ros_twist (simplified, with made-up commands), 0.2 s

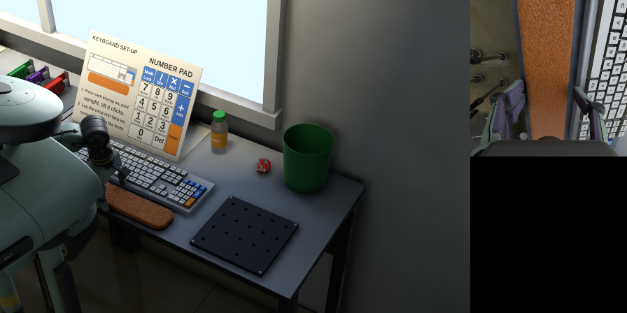R 499 198 826, 12 2 -99, 98 17 13, 86. Base. Camera -333 -977 2169, 57 50 -65, 66 -75 1

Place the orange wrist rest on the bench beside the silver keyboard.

twist: {linear: {x: 0.019, y: -0.003, z: 0.020}, angular: {x: 0.09, y: -0.45, z: 0.00}}
gripper: {position: 0.086}
cmd_vel: {linear: {x: 0.000, y: 0.000}, angular: {z: 0.00}}
